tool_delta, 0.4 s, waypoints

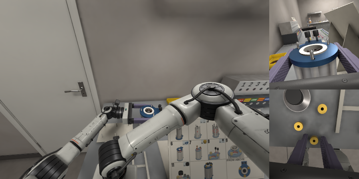R -57 517 117, 0 100 0, 100 0 -3, 34. L 102 372 396, 100 0 0, 0 0 -100, 100. Base. Camera 536, 0 48 88, 100 0 0

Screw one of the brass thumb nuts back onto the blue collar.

R501500498500500500479 L499500500500500500490 B500500500
